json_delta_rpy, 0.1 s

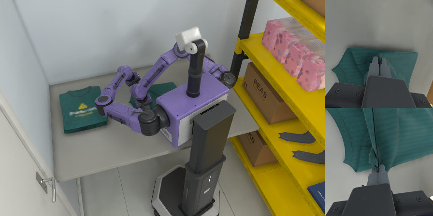R 364 75 96, 4 -28 -96, -31 -92 25, 5. L 582 4 97, 10 -49 -87, -28 -85 45, 6. Base. Camera -651 680 1423, 54 -38 -75, -58 -81 0

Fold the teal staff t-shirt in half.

{"right": {"position": {"x": 2.0, "y": 6.5, "z": -7.2}, "rotation": {"roll": -0.3, "pitch": 0.1, "yaw": 0.4}, "grip": 0.07}, "left": {"position": {"x": 2.2, "y": 5.9, "z": -7.0}, "rotation": {"roll": -0.9, "pitch": 0.3, "yaw": -0.1}, "grip": 0.06}}
